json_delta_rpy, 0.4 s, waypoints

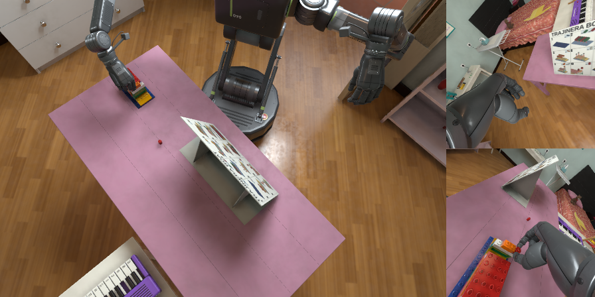R 455 -388 114, 0 0 -100, 50 86 0, 4, tips 16 33 124, 16 59 125, 7 45 63, -11 43 56, -22 42 51. L 390 428 408, 0 0 -100, -97 -25 0, 26, tips 15 -26 124, 21 -67 126, 4 -67 125, -12 -68 122, -28 -70 109. Base. Camera 1014 186 1223, -35 -9 -93, -32 95 3

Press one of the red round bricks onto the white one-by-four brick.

{"right": {"position": {"x": 3.5, "y": -2.3, "z": -0.5}, "grip": 0.00, "thumb": {"thumb_x": 0.2, "thumb_y": 11.0, "thumb_z": -3.0}, "index": {"index_x": 1.9, "index_y": -10.1, "index_z": -3.4}, "middle": {"middle_x": -0.1, "middle_y": 0.0, "middle_z": 0.7}, "ring": {"ring_x": -0.2, "ring_y": 0.3, "ring_z": -0.4}, "little": {"little_x": 0.4, "little_y": 0.0, "little_z": 0.0}}, "left": {"position": {"x": -0.2, "y": 0.0, "z": 0.1}, "thumb": {"thumb_x": 0.1, "thumb_y": -0.1, "thumb_z": 0.0}, "index": {"index_x": 0.0, "index_y": -0.1, "index_z": 0.0}, "middle": {"middle_x": 0.0, "middle_y": 0.5, "middle_z": 0.5}, "ring": {"ring_x": 0.0, "ring_y": -0.7, "ring_z": 0.1}, "little": {"little_x": 0.1, "little_y": 0.1, "little_z": 0.0}}, "base": {"forward": 0.0, "left": 0.1, "turn_left": 0.0}}
